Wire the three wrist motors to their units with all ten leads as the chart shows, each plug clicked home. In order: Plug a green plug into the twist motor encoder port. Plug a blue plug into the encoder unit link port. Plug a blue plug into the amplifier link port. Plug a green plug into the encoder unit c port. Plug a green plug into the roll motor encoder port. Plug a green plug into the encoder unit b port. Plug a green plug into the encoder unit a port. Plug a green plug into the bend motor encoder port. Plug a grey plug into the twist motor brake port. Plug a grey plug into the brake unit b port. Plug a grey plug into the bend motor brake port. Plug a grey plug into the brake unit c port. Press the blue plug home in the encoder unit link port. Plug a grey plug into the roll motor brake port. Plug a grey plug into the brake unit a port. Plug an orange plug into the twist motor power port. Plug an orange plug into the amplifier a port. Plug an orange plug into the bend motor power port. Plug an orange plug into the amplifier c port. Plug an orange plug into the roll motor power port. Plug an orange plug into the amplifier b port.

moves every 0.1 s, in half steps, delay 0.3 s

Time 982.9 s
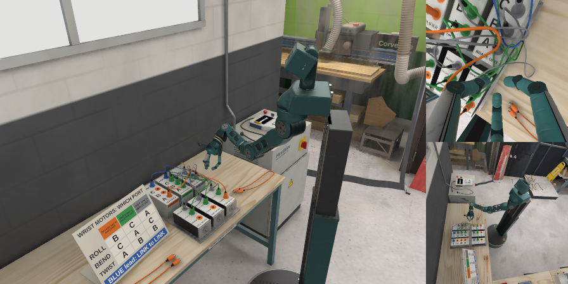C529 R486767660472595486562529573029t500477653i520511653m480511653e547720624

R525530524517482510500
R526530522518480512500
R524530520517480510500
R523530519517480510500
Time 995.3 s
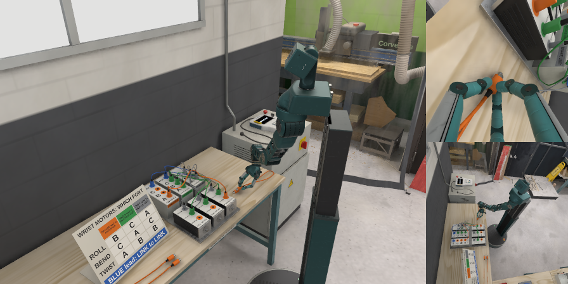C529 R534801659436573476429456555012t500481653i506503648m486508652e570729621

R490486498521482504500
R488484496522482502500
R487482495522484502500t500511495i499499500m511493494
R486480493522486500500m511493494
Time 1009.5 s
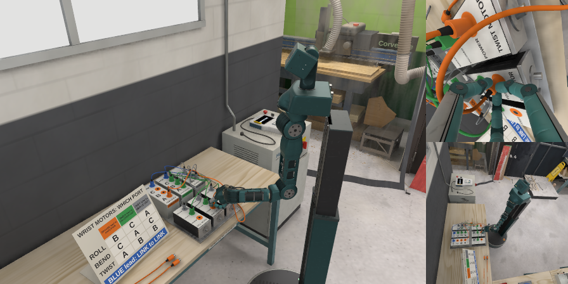C529 R494788599456583535483530406010t500482653i505503647m485509652e581744574

hold
R498494501
hold
hold
R500494500
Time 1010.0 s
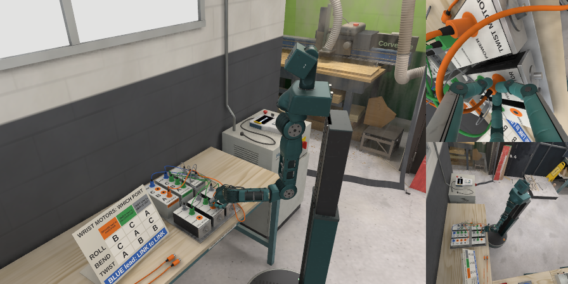C529 R494788599457583534483530406010t500482653i505503647m485509652e581744574

hold
hold
hold
hold
hold
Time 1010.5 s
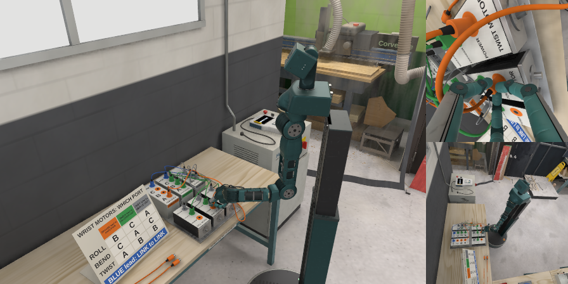C529 R494788599457583534483530406010t500482653i505503647m485509652e581744574

R500498500
R501500502
Rt500512494i497498498m514492492
Rt500503498i506503503m505497497
Rt500498500i512507505m497501500
Rt500497500i514508506m497502500
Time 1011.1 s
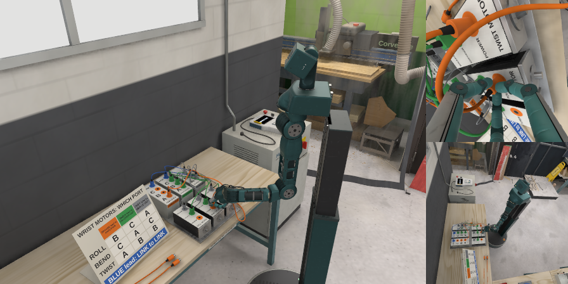C529 R494788599456583534483530406010t500482653i505503647m485509652e581744574

Ri509505503m497502500
Rm498501500
Rt500499499
Rt500497499i502501500m498501500
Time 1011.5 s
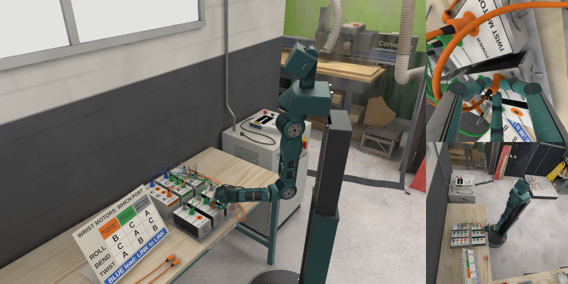C529 R494787599456583535483530406021t500480653i514508651m483510652e581744574

R502496499
R502492499
R502488499
R502488499t500499501
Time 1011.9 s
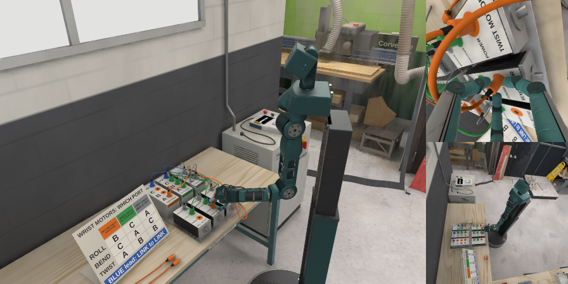C529 R494787599456583535483530406027t500478652i518511652m481511652e581744574

R504490498
R505490496t500498501i501501500m499501500
R508488488
R513488479
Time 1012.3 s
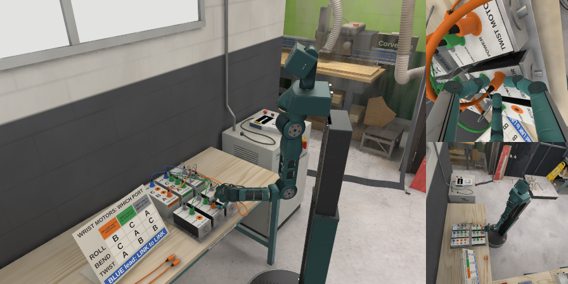C529 R494785599456583535483530406030t500476652i520511652m480512652e581744574

R516488476
R518488475
R518490475t500501500
R518490475
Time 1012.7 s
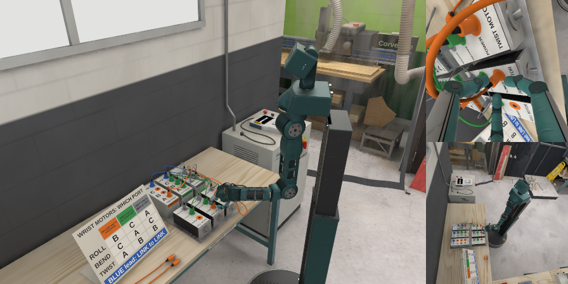C529 R496783597456583535483530406032t500475653i521512652m479512652e582744575

R518490475
R516490476
R511494485
hold
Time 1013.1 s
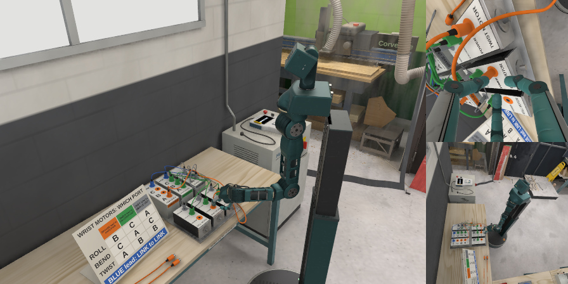C529 R500781591456583535483531406032t500475653i521512652m479512652e584744576

hold
hold
R500498500494504502500t500503499i497499499m503499499
R502498499489508505500t500506498i493496497m507496497
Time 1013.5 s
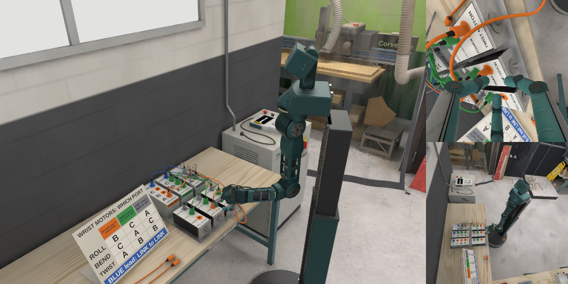C529 R502779588456583535483531406032t500476653i521512652m479512652e585744576

R503498497483512507500t500502499i498499499m502499499
R505498496478516509500t500499501i501501501m499501501
R505496496474518511500
R503494497474516511500
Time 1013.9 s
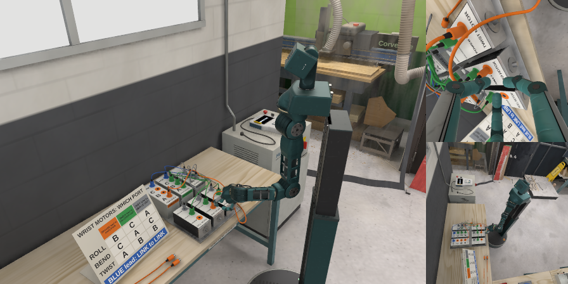C529 R502779588456584532479525405023t500479651i517510651m483510651e585744576

R503494497474516511500
R501494497474516511500
R500492496474516511500
R498490496474516511500
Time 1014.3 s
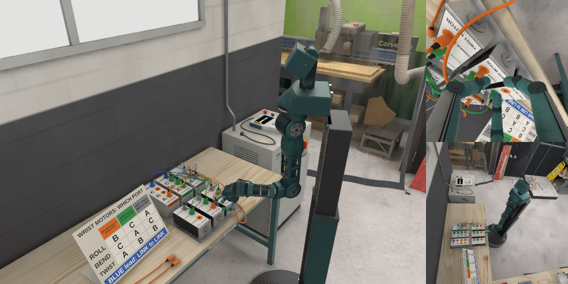C529 R503778587452585522466505406028t500477653i519511652m480511652e586744576

R497488499475516513500
R494486500475516513500
R494486500475516513500
R494484500476516514500
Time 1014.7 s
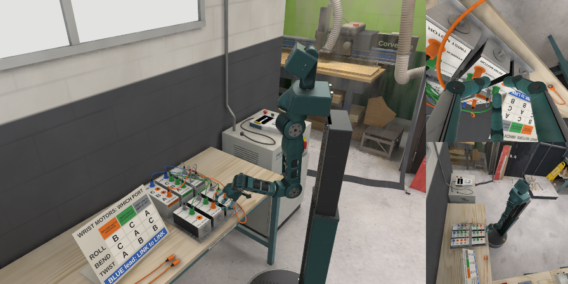C529 R503777586447584512456485412028t500477653i519511652m480511652e587744576

R493482503476516514500
R493480503476516514500
R493478505476516514500
R495478504476514514500
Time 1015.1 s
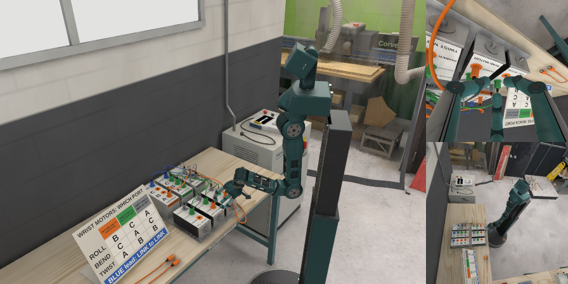C529 R501773586440580503448464422028t500477653i519511652m480511652e588743575

R496476506476514514500
R494474507476516516500
R492472508476516516500
R493470509476516516500
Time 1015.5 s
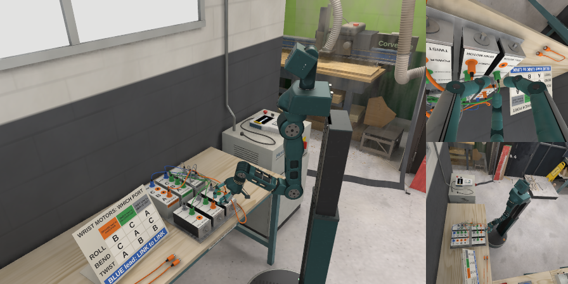C529 R500769586432573496445446436028t500477653i519511652m480511652e589743573

R493466514478516516500
R490466517478516516500
R485466521479518517500
R484468528479520517500
